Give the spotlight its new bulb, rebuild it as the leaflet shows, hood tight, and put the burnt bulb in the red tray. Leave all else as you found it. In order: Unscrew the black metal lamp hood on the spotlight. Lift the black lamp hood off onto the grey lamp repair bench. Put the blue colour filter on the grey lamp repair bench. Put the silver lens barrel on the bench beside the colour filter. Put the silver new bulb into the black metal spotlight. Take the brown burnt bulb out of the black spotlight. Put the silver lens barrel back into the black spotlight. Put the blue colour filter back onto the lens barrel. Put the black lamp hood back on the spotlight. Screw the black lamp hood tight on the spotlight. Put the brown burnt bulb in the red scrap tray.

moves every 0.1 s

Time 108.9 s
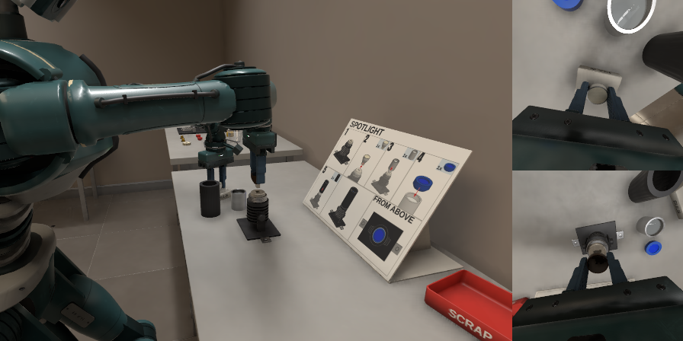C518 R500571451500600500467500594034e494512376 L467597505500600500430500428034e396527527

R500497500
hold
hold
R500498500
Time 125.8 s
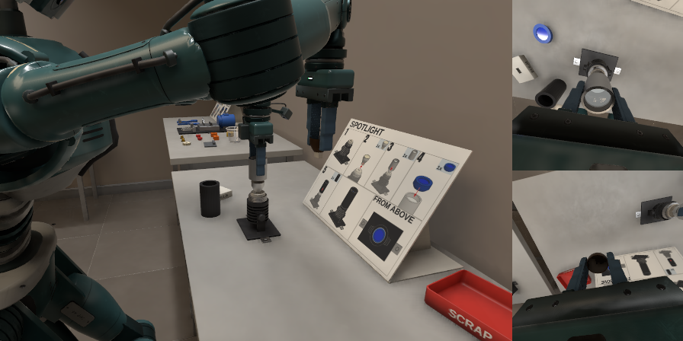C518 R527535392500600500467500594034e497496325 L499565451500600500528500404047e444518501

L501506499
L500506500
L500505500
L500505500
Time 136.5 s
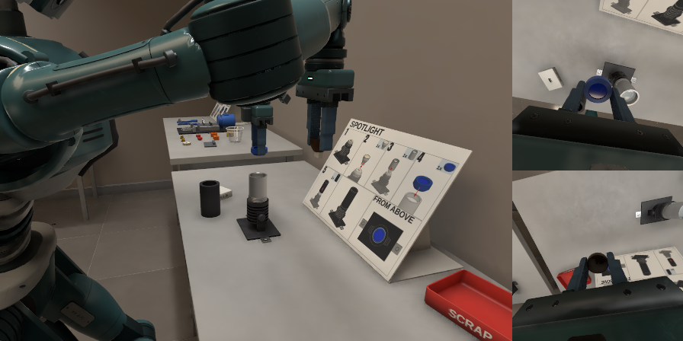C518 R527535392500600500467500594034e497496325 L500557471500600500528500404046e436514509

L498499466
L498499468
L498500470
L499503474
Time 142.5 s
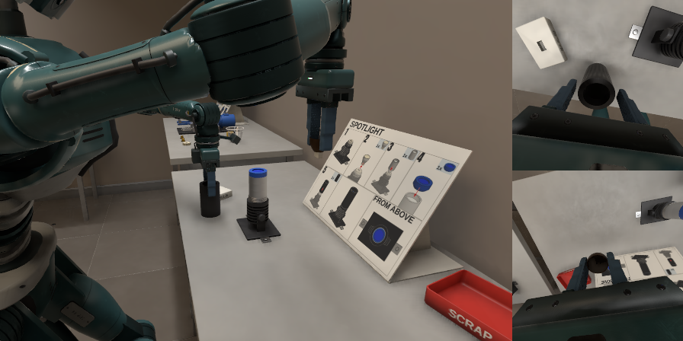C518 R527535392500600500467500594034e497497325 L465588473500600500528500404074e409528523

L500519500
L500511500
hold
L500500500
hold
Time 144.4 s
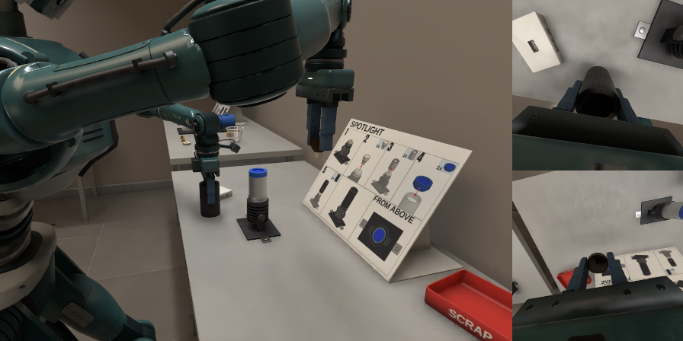C518 R527535392500600500467500594034e497497325 L465592474500600500528500404056e409529523

L499478500
L499476499
L500473500
L500470501
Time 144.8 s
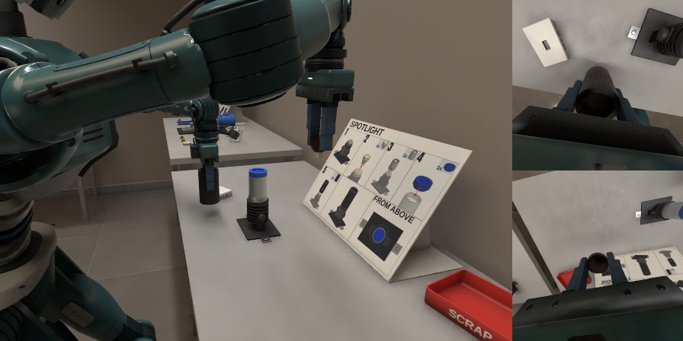C518 R527535392500600500467500594034e497497325 L464581474500600500528500404056e408525524

L499468500
L500468499
L501466499
L501465499
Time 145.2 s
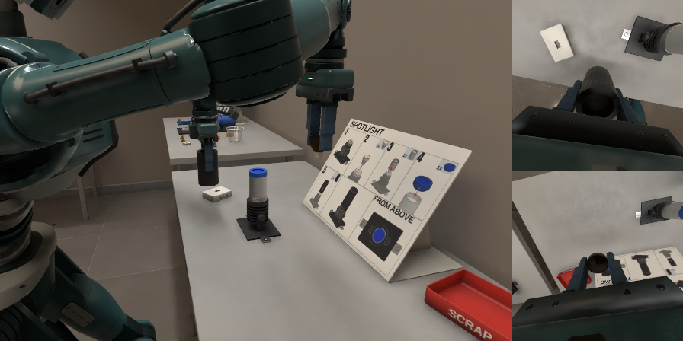C518 R527535392500600500467500594034e497497325 L464567474500600500528500404056e409520524

L503464499e506482499
L506464497
L510466493
L516471488
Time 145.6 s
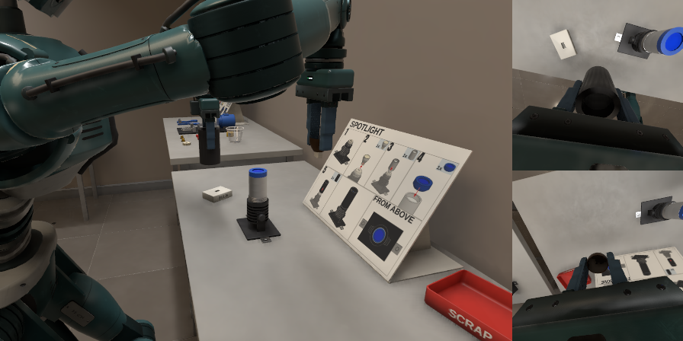C518 R527535392500600500467500594034e497496325 L467551472500600500528500404056e414513523

L522478484e525482488
L527485482e528481484
L530492481e529488482
L530497480
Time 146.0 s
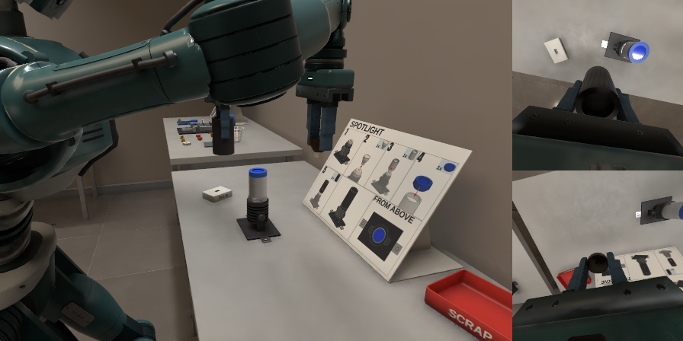C518 R527535392500600500467500594034e497497325 L478544464499600500528500404056e427506516

L529500481
L527500482
L526500483
L525500484
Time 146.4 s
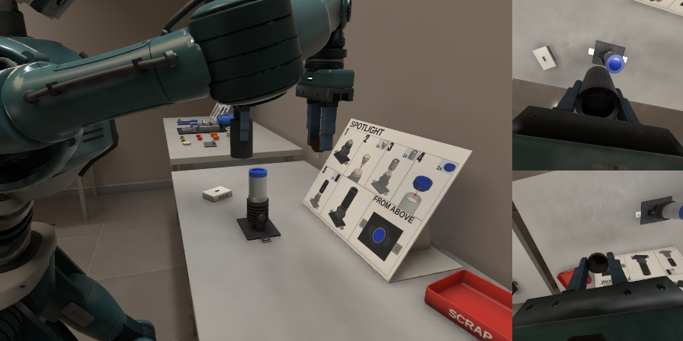C518 R527535392500600500467500594034e497497325 L490544457499600500528500404056e438505507

L522502486
L519505488
L513510492
L507513496
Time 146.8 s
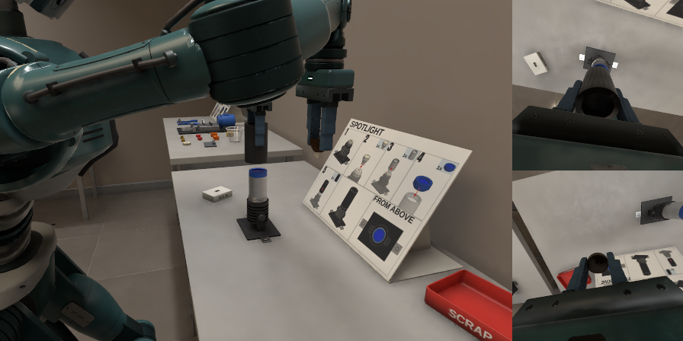C518 R527535392500600500467500594034e497497325 L499547451500600500528500404056e444506501

L502511499
L500507499
hold
L500501500
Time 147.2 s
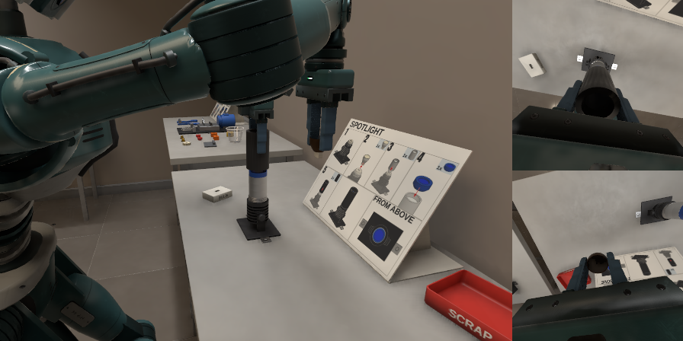C518 R527535392500600500467500594034e497497325 L499550451500600500528500404056e444508501

hold
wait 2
L500501500
L500504500
L500506500
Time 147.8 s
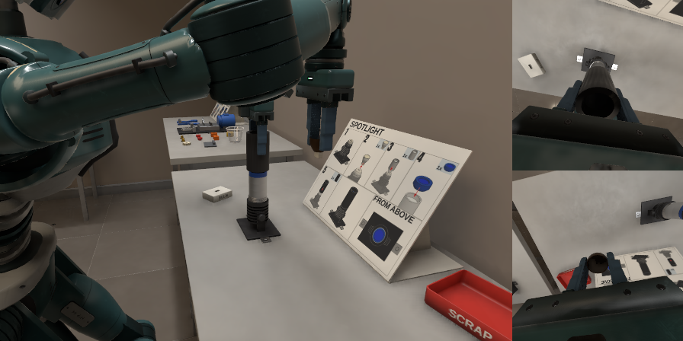C518 R527535392500600500467500594034e497497325 L499551451500600500528500404056e444508501

L499505500
L500505500
L500505500
L500505500
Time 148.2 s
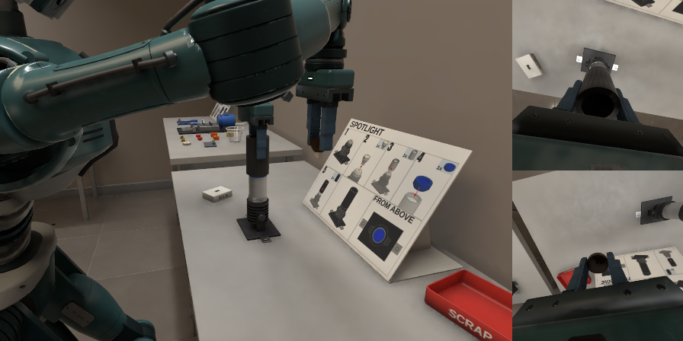C518 R527535392500600500467500594034e497497325 L499554451500600500528500404056e444510501

L500505500
L500505500
L500505500
L500505500
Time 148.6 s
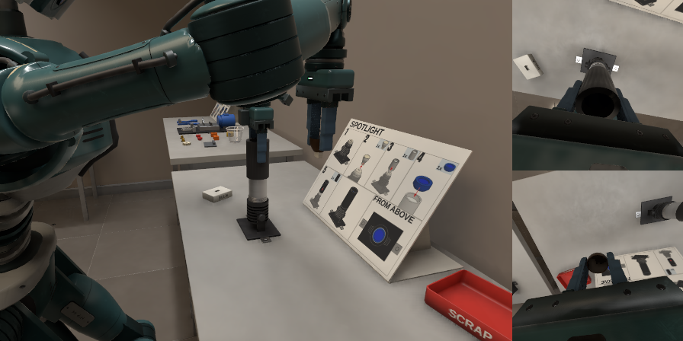C518 R527535392500600500467500594034e497497325 L499556451500600500528500404056e444511501

L500505500
L500506500
L500506500
L500505500
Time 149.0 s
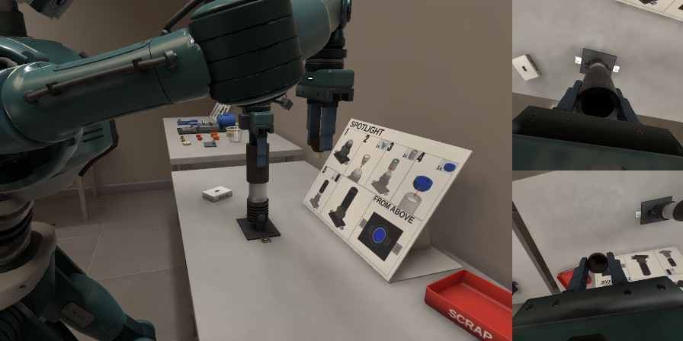C518 R527535392500600500467500594034e497497325 L499559451500600500528500404056e444512501

L500505500
L500505500
L500505500
L500505500
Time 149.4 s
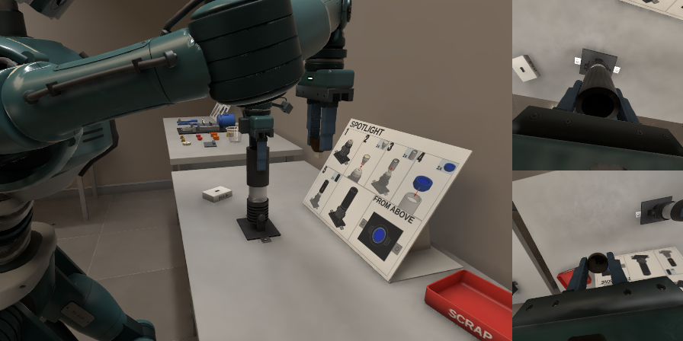C518 R527535392500600500467500594034e497497325 L499561451500600500528500404056e444513501

L499505500
L500505500
L500506499
L500505499
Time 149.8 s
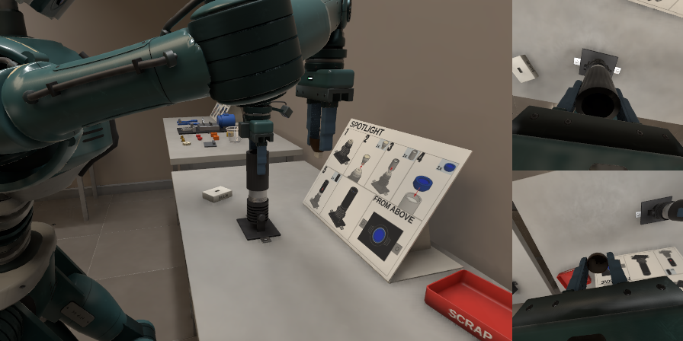C518 R527535392500600500467500594034e497497325 L499564451500600500528500404056e444514501

L500505500
L501505501
L500505501
L500505500
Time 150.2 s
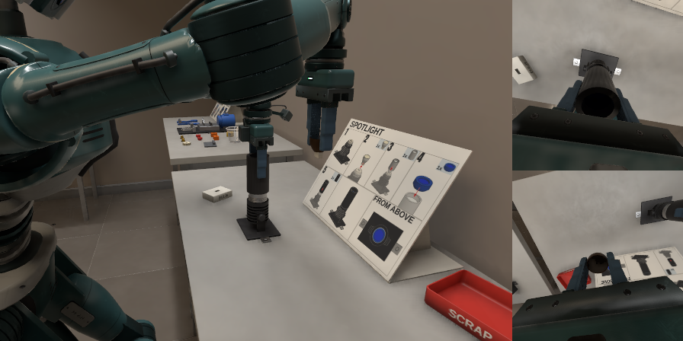C518 R527535392500600500467500594034e497497325 L499566451500600500528500404056e444516502

L500506499
L500506499
L500505500
L500504500
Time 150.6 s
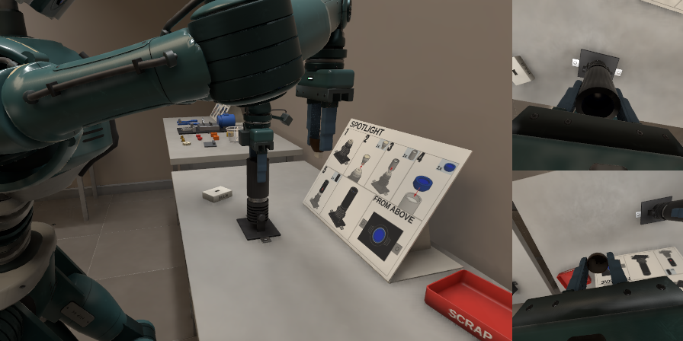C518 R527535392500600500467500594034e497497325 L500569451500600500528500404056e444517501

L500505501
L500505501
L500500500
hold
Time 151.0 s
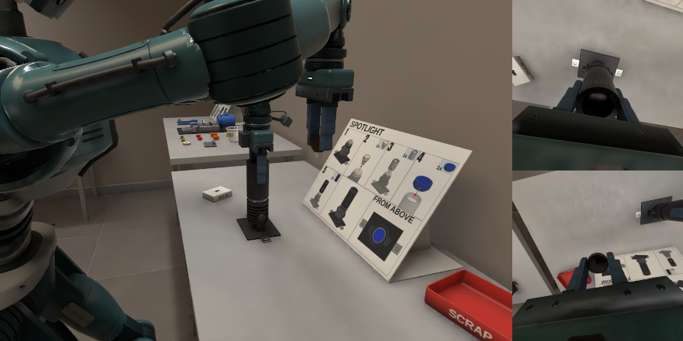C518 R527535392500600500467500594034e497497325 L499570451500600500528500404056e444517501

hold
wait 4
L501500500500508500500
L501501500500519500500
L501501500500528500500
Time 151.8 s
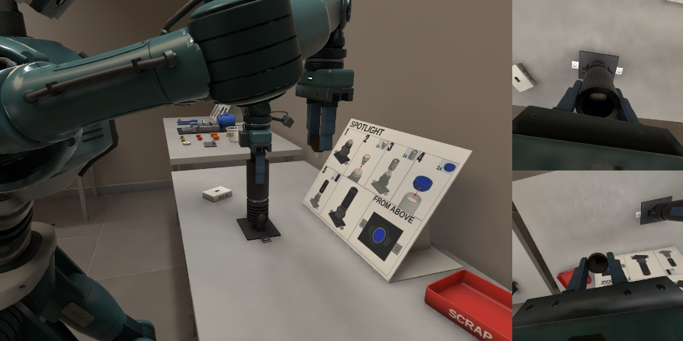C518 R526535392500600500467500594034e497497325 L499570451500600500515500401056e444517501

L501501500500535500500
L501501500500541500500
L501501500500545500500
L501501500500546500500
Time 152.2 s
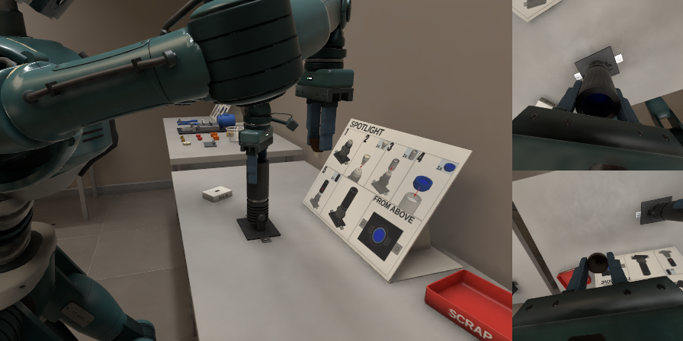C518 R526535392500600500467500594034e497497325 L499570451500600500457500410056e444517501

L500501500500546500500
L500501500500546500500
L500501499500546500500
L500501499500546500500
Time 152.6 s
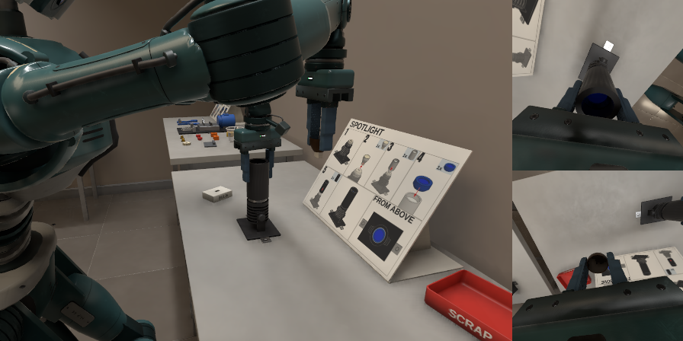C518 R527535392500600500467500594034e497497325 L500570451500600500409500458056e444517502

L500501499500546500500
L500501499500546500500
L500501499500546500500
L500501499500546500500
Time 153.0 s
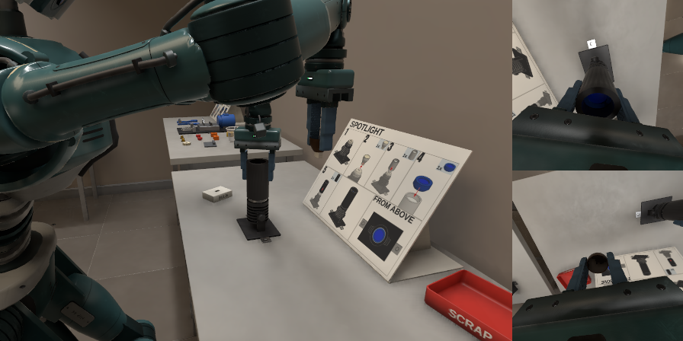C518 R527535392500600500467500594034e497497325 L500570451500600500404500526056e444517501

L500501499500546500500
L499501499500546500500
L499501499500546500500
L499501499500546500500
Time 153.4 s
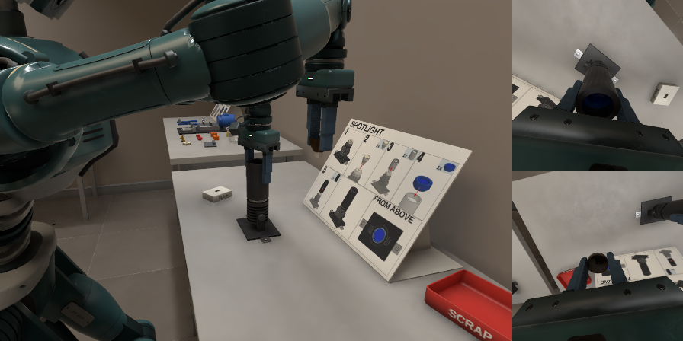C518 R527535392500600500467500594034e497497325 L500570451500600500443500582056e444517501

L499501499500546500500
L499501500500545500500
L499501500500546500500
L499501500500539500500
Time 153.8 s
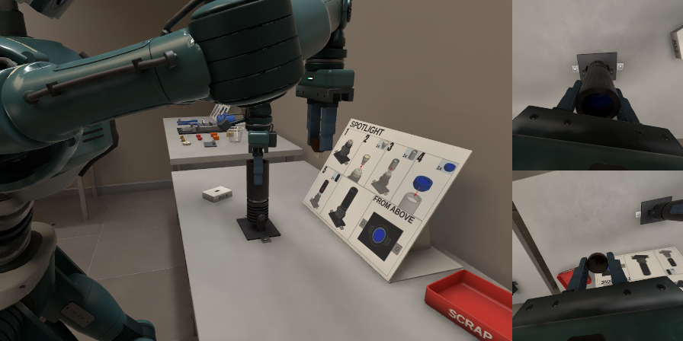C518 R527535392500600500467500594034e497497325 L500570451500600500509500600056e444517501

L499501500500521500500
hold
hold
L500500500500500500500
hold
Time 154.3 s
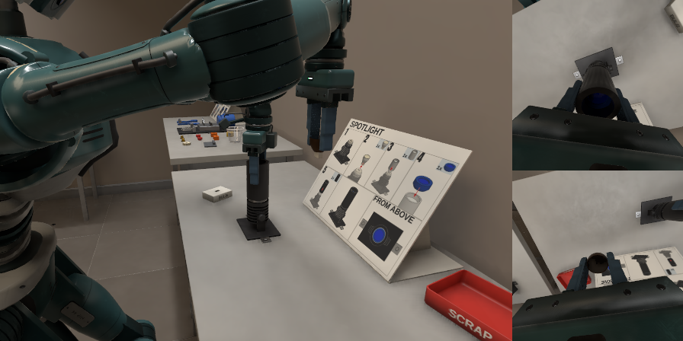C518 R527535392500600500467500594034e497497325 L500570451500600500528500596056e444517501

hold
hold
L500500500500500500515
L500500500500500500512
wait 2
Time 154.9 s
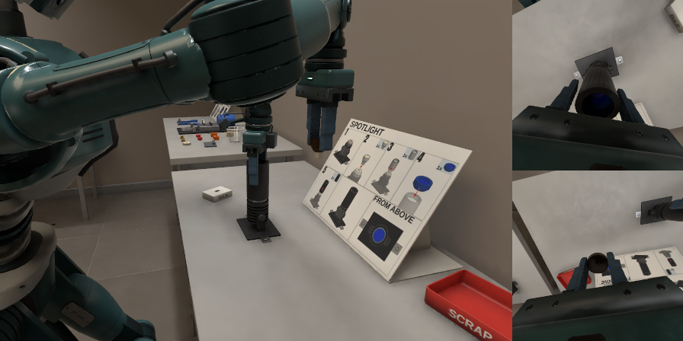C518 R527535392500600500467500594034e497497325 L500570451500600500528500596068e444517501

hold
L499500500500489500500
L499501500500472500500
L499501500500460500500
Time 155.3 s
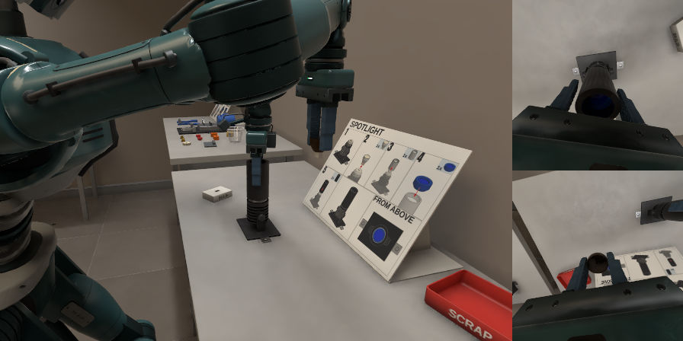C518 R527535392500600500467500594034e497497325 L500570451500600500500500600068e444517501

L500501500500452500500
L500500500500448500500
L500500500500447500500
L500500500500448500500
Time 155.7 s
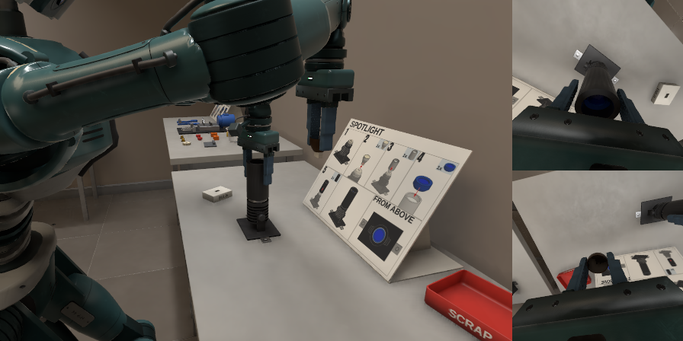C518 R527535392500600500467500594034e497497325 L500570451500600500430500571068e444518501

L500500500500448500500
L500500500500447500500
L500500500500447500500
L500500500500447500500
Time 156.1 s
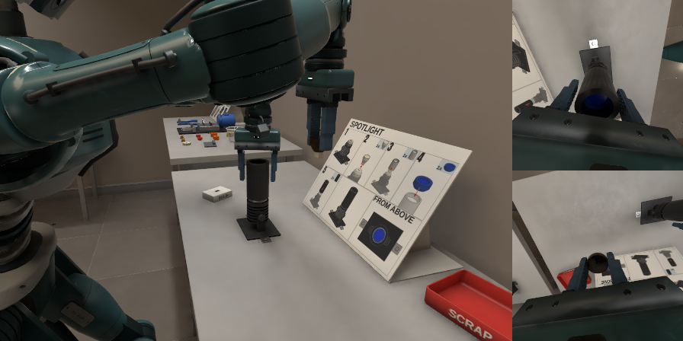C518 R527535392500600500467500594034e497497325 L500570451500600500400500500068e444518501

L500500500500448500500
L500500500500448499500
L500500500500447499500
L500500500500447500500
